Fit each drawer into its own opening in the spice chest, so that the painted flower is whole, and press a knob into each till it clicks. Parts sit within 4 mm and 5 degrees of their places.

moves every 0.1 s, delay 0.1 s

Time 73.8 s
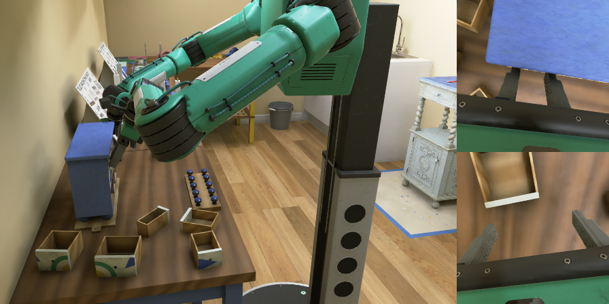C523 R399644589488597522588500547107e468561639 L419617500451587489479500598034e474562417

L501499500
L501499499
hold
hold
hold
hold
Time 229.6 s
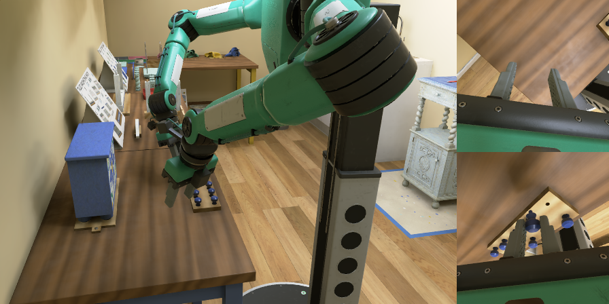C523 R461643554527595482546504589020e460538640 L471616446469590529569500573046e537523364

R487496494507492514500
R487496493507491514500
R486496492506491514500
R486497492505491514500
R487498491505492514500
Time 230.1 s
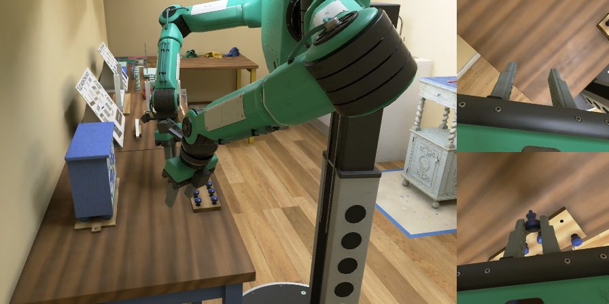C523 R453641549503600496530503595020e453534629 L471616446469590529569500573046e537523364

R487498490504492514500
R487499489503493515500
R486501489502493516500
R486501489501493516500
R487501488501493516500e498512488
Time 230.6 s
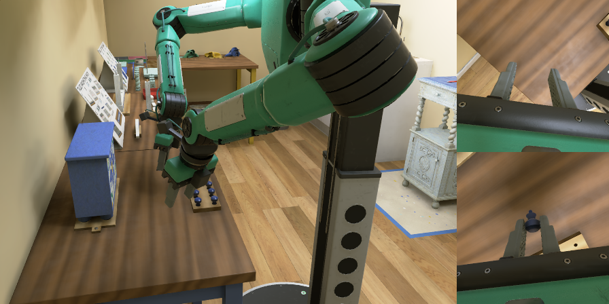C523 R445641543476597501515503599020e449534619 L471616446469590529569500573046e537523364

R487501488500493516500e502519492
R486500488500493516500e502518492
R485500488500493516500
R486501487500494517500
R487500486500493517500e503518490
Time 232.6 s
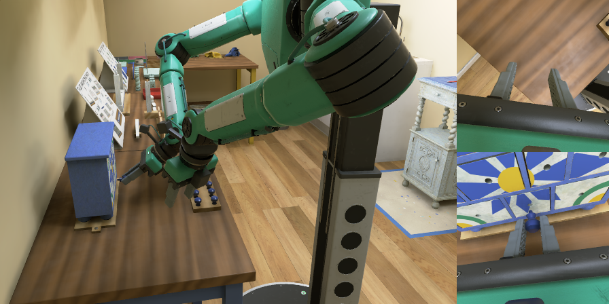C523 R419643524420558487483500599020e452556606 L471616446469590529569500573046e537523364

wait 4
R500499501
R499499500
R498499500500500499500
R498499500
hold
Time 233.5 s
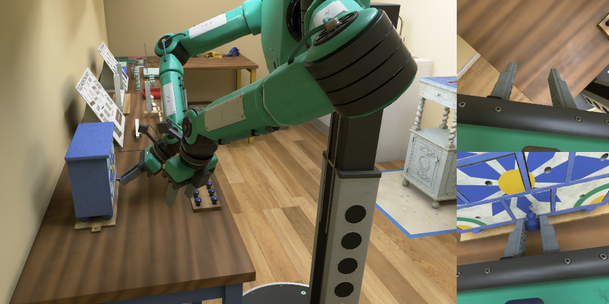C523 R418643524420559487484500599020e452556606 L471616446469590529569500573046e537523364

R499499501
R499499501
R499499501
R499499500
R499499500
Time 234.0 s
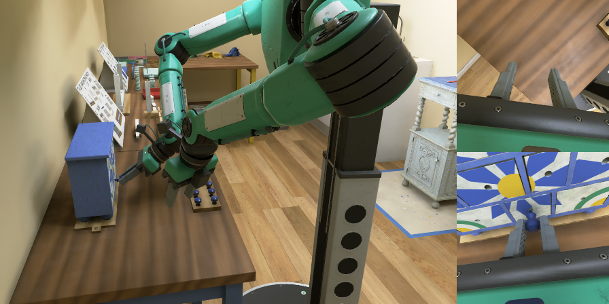C523 R417643524420559487484500599020e451555606 L471616446469590529569500573046e537523364

R498499501
R498499501
hold
R499499500
R499499500
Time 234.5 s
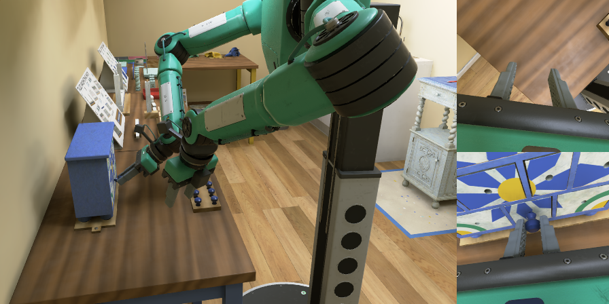C523 R416643523420559487484500599020e451555605 L471616446469590529569500573046e537523364

R499499500
hold
R500499500
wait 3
R499499501
hold
hold
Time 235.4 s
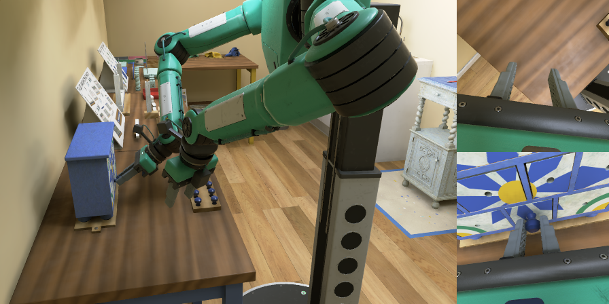C523 R415643523420559487484500599020e451555605 L471616446469590529569500573046e537523364

R498499500
hold
hold
R498498500
R497498500
hold
R496499499
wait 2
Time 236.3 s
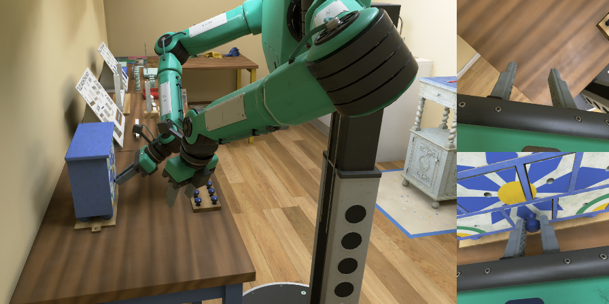C523 R415643523421559487483500599020e451555605 L472615446469590529569500573046e537523364

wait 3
R497498500
R498498500
R499498500
R501498501
R502498501
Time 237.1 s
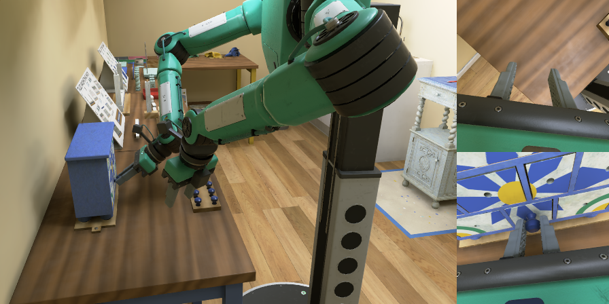C523 R415643523421559487483500599020e451555605 L471616446469590529569500573046e537523364

hold
hold
R502498501
hold
R502499501
hold
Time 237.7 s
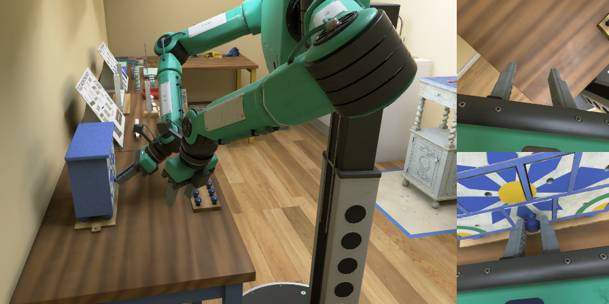C523 R415643523420559487484500599020e451555605 L471616446469590529569500573046e537523364

R501499501
hold
R500499501
R499500501
hold
R500500501
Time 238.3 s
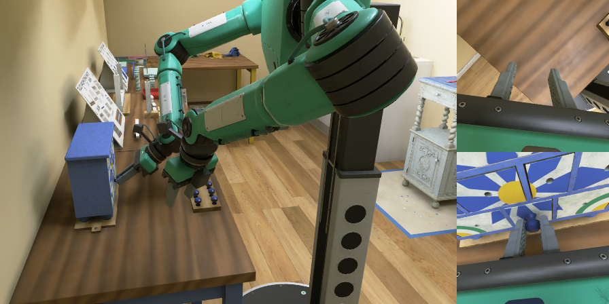C523 R415643523420559487483500599020e451555605 L471616446469590529569500573046e537523364

hold
R500499500
hold
hold
R499499501500500500516
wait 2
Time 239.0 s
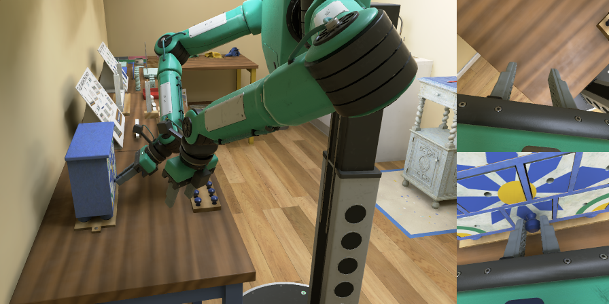C523 R415643523420559487484500599020e451555605 L472616446469590529569500573046e537523364

hold
R502499501
hold
hold
hold
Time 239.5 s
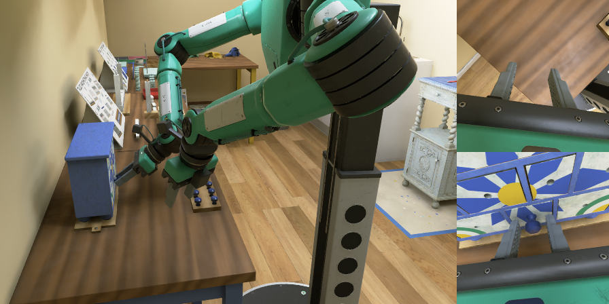C523 R414643523420559487484500599036e451555605 L471616446469590529569500573046e537523364

R503499501
R505498502
R508497503
R511497504e499498502
R513497506499501498500e499497503
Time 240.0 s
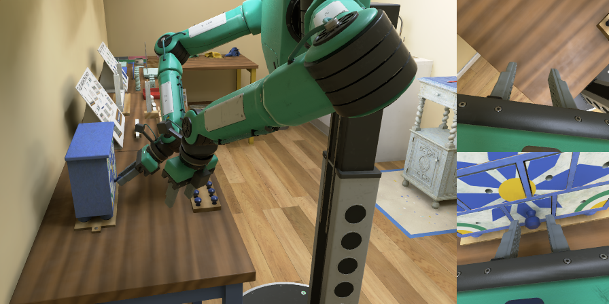C523 R417642524420559487483500599036e451555606 L471616446469590529569500573046e537523364

R515497506499502496500
R517496508500503494500
R519497511500503492500
R519498512500504490500
R519500513500506488500
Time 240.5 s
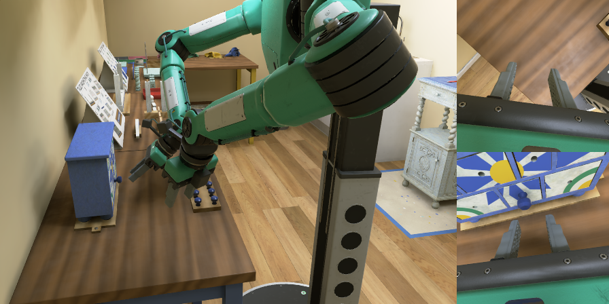C523 R426641528427567490488502599036e451554609 L471616446469590529569500573046e537523364

R519500513500507486500
R519500514500507485500
R518499515499507485500
R519498515499507485500
R519498515500507485500
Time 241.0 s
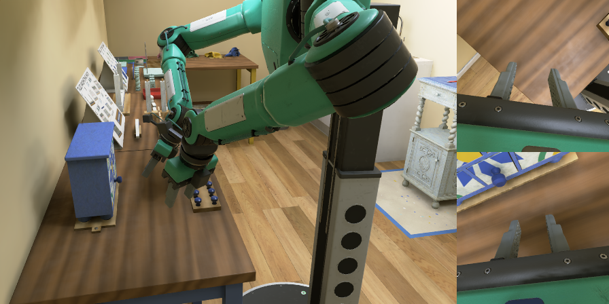C523 R436641535446584497502505600036e452551616 L471616446469590529569500573046e537523364

R520498514500507484500
R520497514500507484500
R520497514499507485500e502491512
R520498514499507485500e503493513
R519499513498507485500e505496514
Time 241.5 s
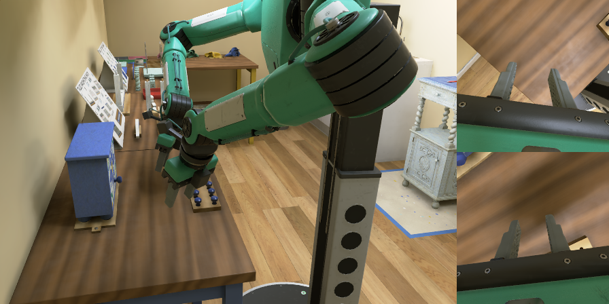C523 R446640542472596501516503599036e454547624 L471616446469590529569500573046e537523364

R519499513497507485500
R520499513497507486500
R520500514496508486500
R519500514495508486500
R519500514494508486500
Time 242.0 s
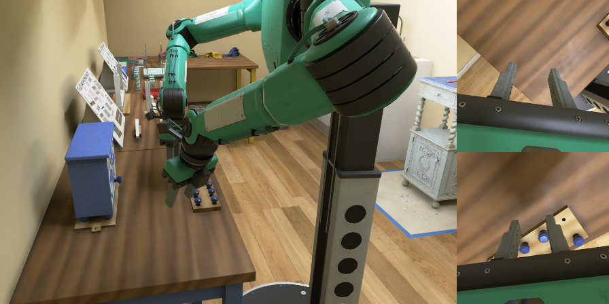C523 R455640548496600498529503596036e458546633 L471616446469590529569500573046e537523364

R519501513494508487500
R518501513494508487500
R518500513493508486500
R518500514493508486500
R518500513494508487500
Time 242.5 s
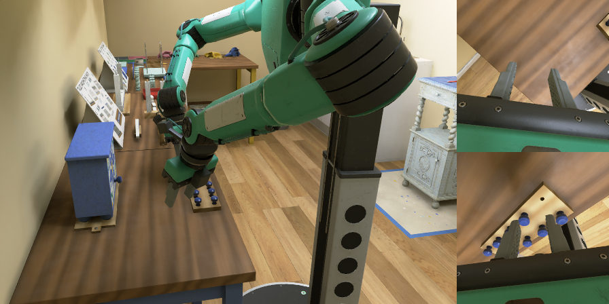C523 R466640555523596483546504589036e466547646 L471616446469590529569500573046e537523364

R518500512494508487500
R517501512494507487500
R516503510495506489500
R514505507496505491500
R512507504496504493500
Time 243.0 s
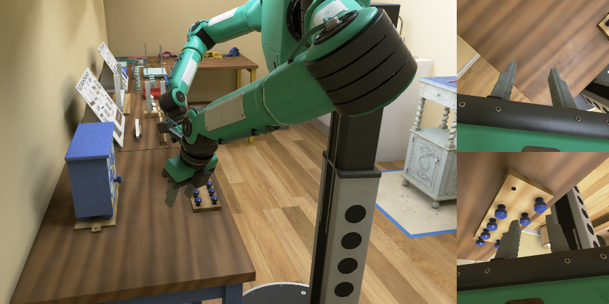C523 R475641561540586470558502582036e475549655 L471616447469590529569500573046e537523364

R510508502497504495500
R509508501499502496500
R506507500499501498500e498503497
R504506499
R503504499
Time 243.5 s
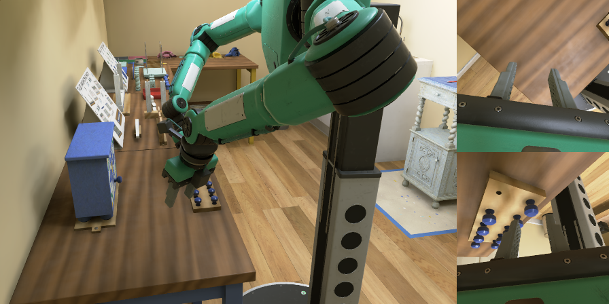C523 R479646561545582464562500579036e478552657 L471616447469591529569500573046e537523364

hold
hold
hold
R501501500
R502502499
R502504499
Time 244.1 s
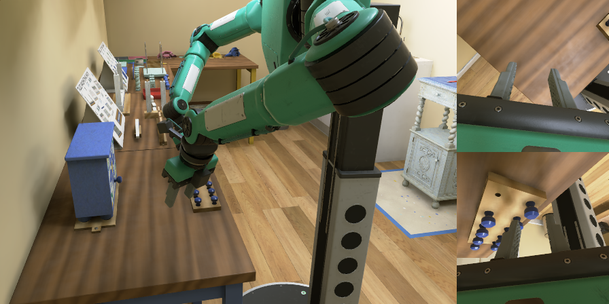C523 R479647561545582464562501579036e478552656 L471616447469590529569500573046e537523364

R503506499501500500500
R503508499
R503508498
R503507498
R503506499
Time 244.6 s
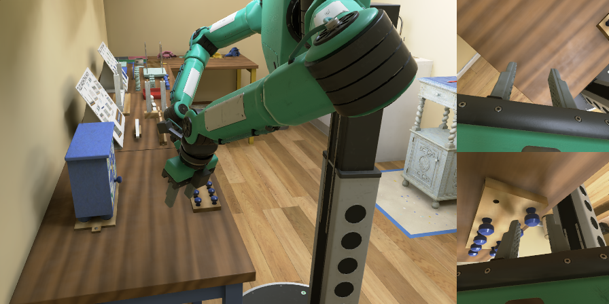C523 R480651560545582465562500579036e477555654 L471616447469590529569500573046e537523364

R502504500
R502502500
hold
R501500501
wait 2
R501499500500500500474
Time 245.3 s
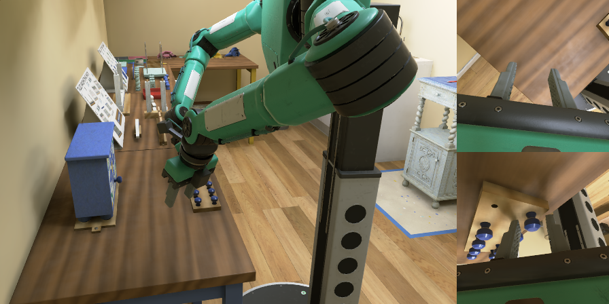C523 R481653560545582465562500579036e477556653 L471616447469590529569500573046e537523364

hold
hold
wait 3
R501499501
R501498501
R501494501
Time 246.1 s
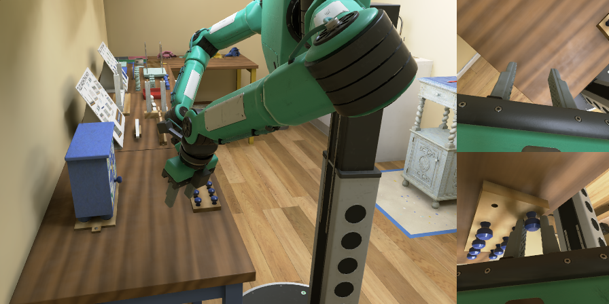C523 R481653560545582465562500579020e477556653 L471616447469590529569500573046e537523364

R501491501
R499489501501499502500
R497488500502497504500
R493488498502496505500
R490489497503496507500
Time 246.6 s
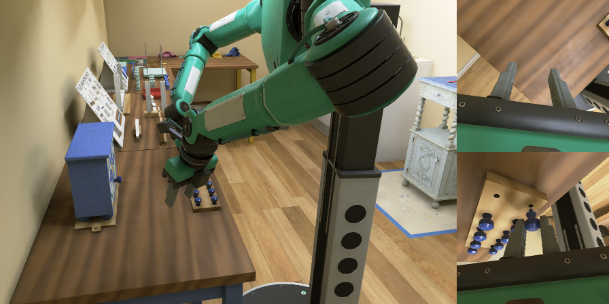C523 R480648560543584467560500580020e477553655 L471616447469590529569500573046e537523364

R487491497504494509500
R485493497505493511500e485489488
R482495497506493513500
R481496497506492514500
R481497497507491514500
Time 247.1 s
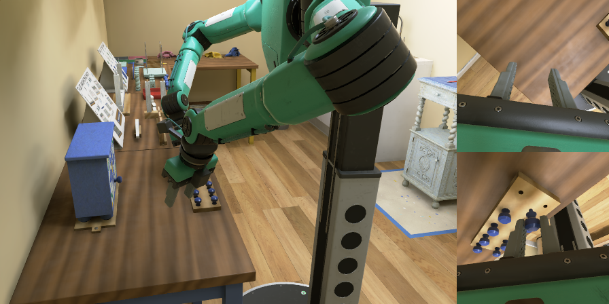C523 R472644558531593478551503586020e471548650 L471615447469590529569500573046e537522364

R481497497507492514500
R481497496506492514500
R480496496506492514500
R480496496506492514500
R481496496506491514500
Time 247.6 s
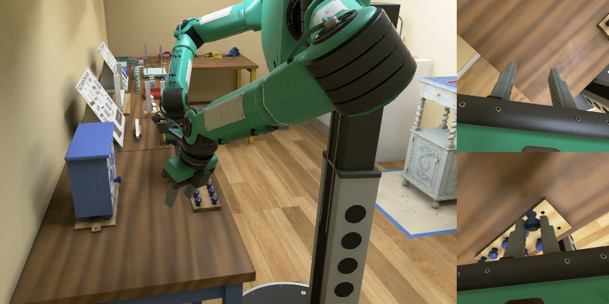C523 R461643556508599493535503593020e464546642 L471616446469590529569500573046e537523364

R481496496505491515500
R481497495504492515500
R482499495503493515500
R481500495502492515500
R481501495501492515500
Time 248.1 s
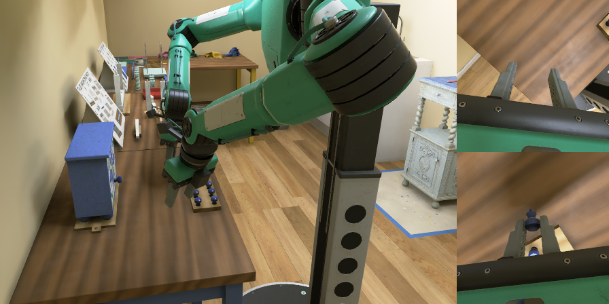C523 R450641553481598502520502598020e459545635 L471616446469590529569500573046e537523364

R482502495500492516500
R482501495500492516500e498504494
R481500495500492516500e498504494
R481500494499492516500e499506495
R483501493499492515500
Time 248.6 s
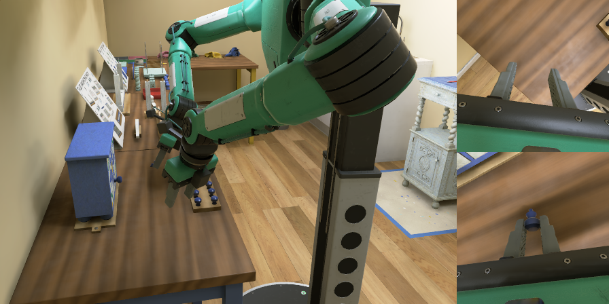C523 R439642550454589498504504600020e458548632 L471616446469590529569500573046e537523364

R482501494500492515500
R481500494500492516500
R483500494499492515500
R484500495499493514500
R484500495499494513500
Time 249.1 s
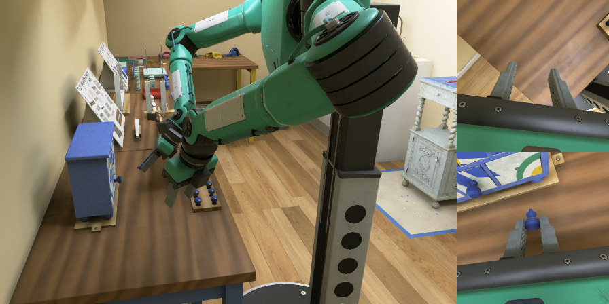C523 R429643546432572489487503599020e458552629 L471616446469590529569500573046e537523364

R485500495500495511500
R486499495500496508500
R486499496500497505500
R488500498500498503500
R490500499e497498495
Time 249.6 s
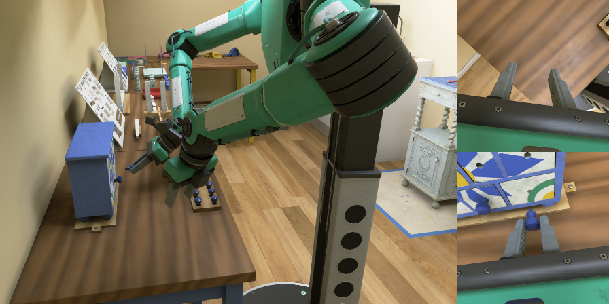C523 R420643543421559482478500598020e458555627 L471616446469590529569500573046e537523364

R492500499e497498495
R494500499e498499496
R496500500e499500497
R498499501e499500498
R500499501e499500498
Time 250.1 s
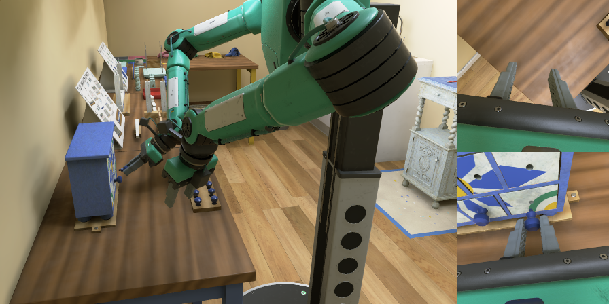C523 R416644542421558482478500597020e457554625 L471616446469590529569500573046e537523364

hold
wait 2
R500499501
hold
R500499501499501500500
R499498501
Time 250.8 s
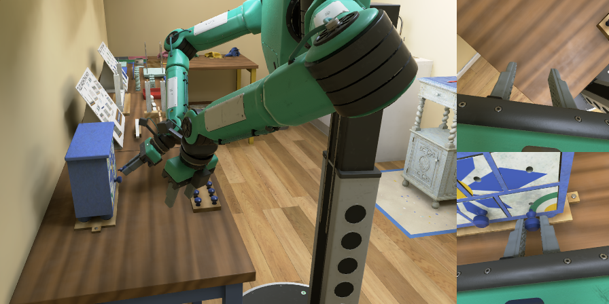C523 R415644542421558482477500597020e457554625 L471616446469590529569500573046e538523364

R499498501500501500500
R498499501500501500500
R498499500500501500500
R498499501
R498499501
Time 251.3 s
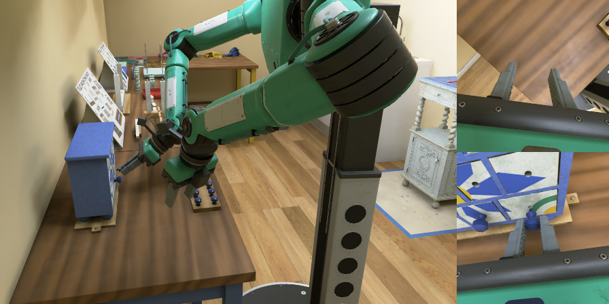C523 R414643542421558483479500598020e457554625 L471616446469590529569500573046e537523364

R498499501
R498499500
R498499500
R498499501
R498498501
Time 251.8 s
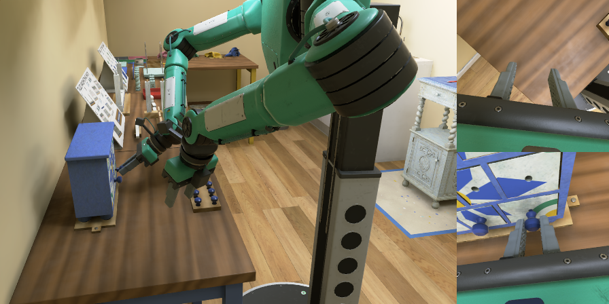C523 R412643542421558483480500598020e456554624 L471616446469590529569500573046e537523364

R498499500
R498499500
R499499500
R498499500
R497500500
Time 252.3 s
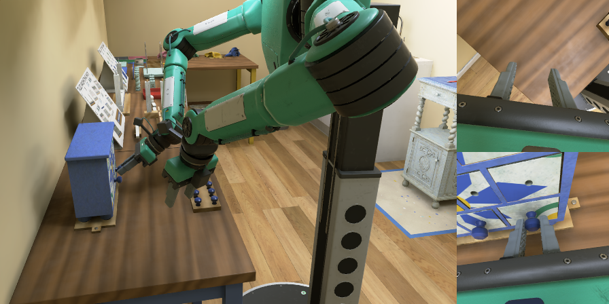C523 R411643542421558483480500598020e456554624 L472616446469590529569500573046e537523364

R496499500
R496499500
hold
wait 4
R498499500
R499498501
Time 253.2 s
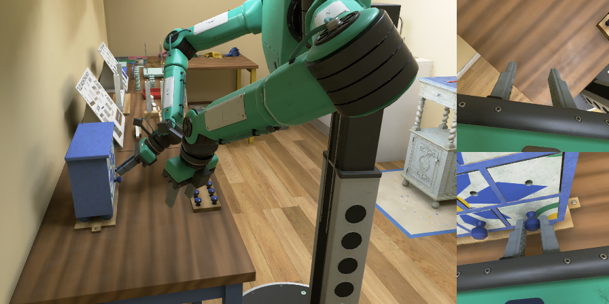C523 R411644542421559483479500598020e456554624 L472616446469590529569500573046e537523364

R501498501
R502498501
R503499501
hold
R503499502
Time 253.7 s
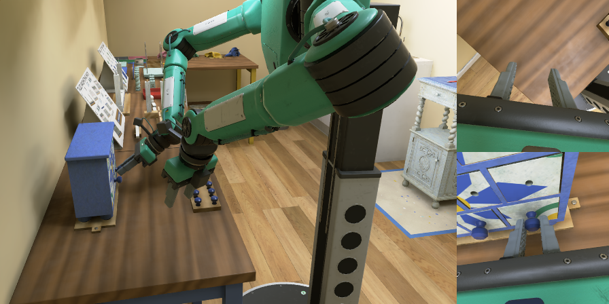C523 R411644542421558483480500598020e456554624 L471616446469590529569500573046e537523364

hold
hold
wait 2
R500499501
R499499500
R498499500
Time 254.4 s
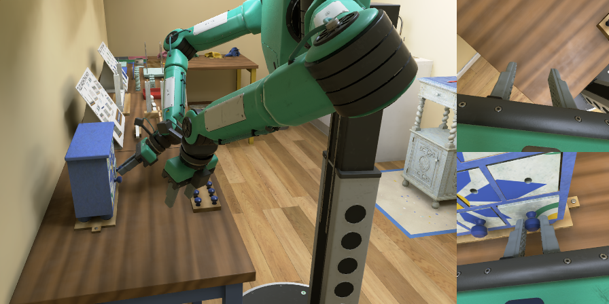C523 R412644542421558483479500598020e457554624 L471616446469590529569500573046e538523364

hold
R499499501
hold
hold
R500499501500500500516
hold
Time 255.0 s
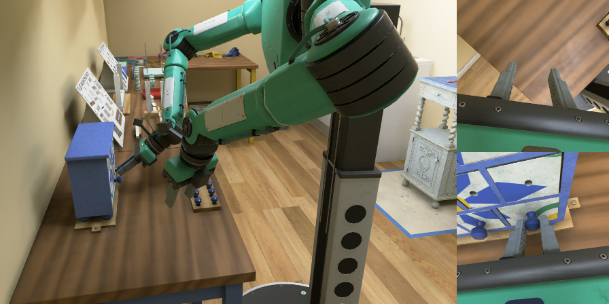C523 R411644542421558483479500598020e456554624 L472616446469590529569500573046e537523364

hold
hold
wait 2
R503499501
R505499501
R508498502
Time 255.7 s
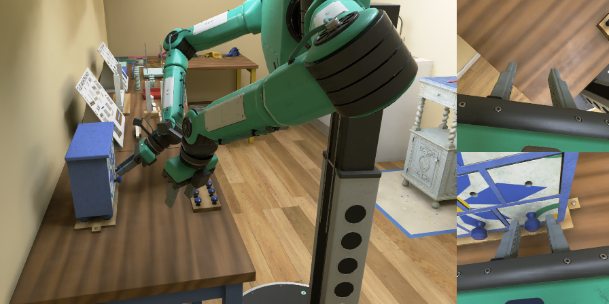C523 R411643542421559483479500598036e456554624 L471616446469590529569500573046e538523364

R510498503500501500500
R512497504500502498500
R515497504500502496500e499495501
R517497503500503494500
R518498503500504491500
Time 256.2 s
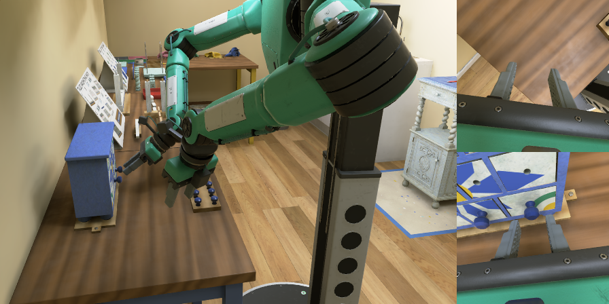C523 R416643543422560485481501598036e457553626 L471616446469590529569500573046e537523364

R518499504500506489500
R517498504500507487500
R516498504500507486500
R516498504500507485500
R517498504500508485500
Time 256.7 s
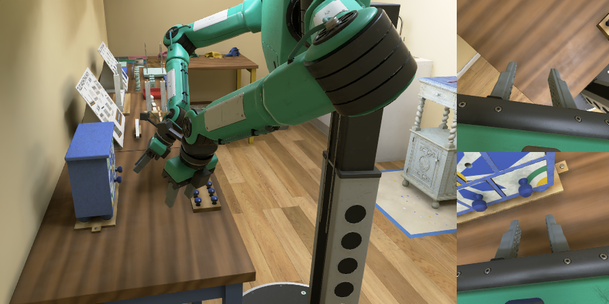C523 R426642544436576492493504600036e456550627 L471616446469590529569500573046e537523364

R517497504500508485500
R517497504500507485500
R517497504500507485500
R518497504500508485500
R518497503499508485500
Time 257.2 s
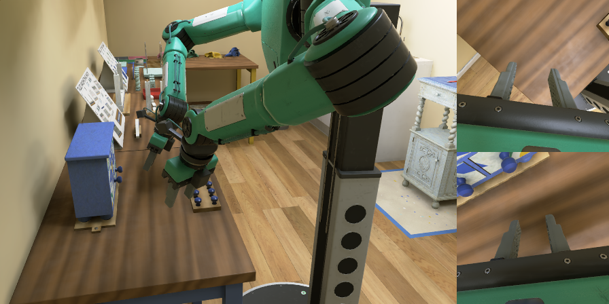C523 R434641546459591500508504600036e455546628 L471616446469590529569500573046e537523364

R518498503499507485500e498494501
R517498502498507485500
R517498501497508485500
R518499502497508486500
R517500503496507486500
